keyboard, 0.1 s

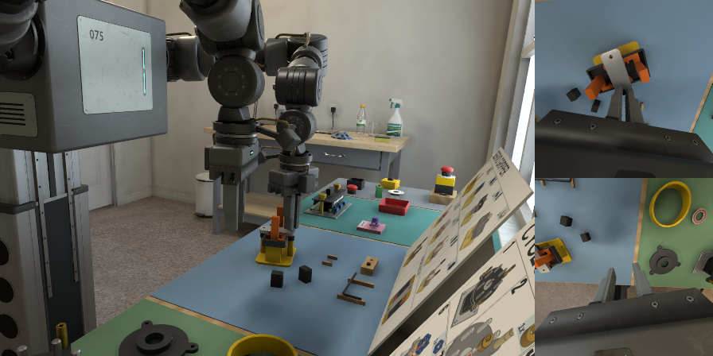R -44 201 577, 0 100 0, -19 0 -98, 30. L 63 280 787, 0 100 0, 70 0 72, 7. Base. Camera 361, 1 23 97, 100 -4 0

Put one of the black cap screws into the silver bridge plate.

L> d1 x7
